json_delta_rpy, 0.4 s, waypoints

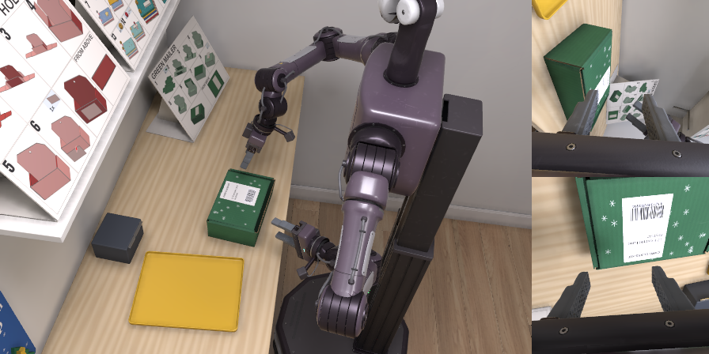R 436 -88 176, 30 18 -94, -8 98 16, 70. L 273 144 160, 89 -38 -23, 25 1 97, 50. Base. Camera 121 1046 1349, 15 -67 -73, -96 -27 5

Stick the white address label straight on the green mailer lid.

{"done": true}
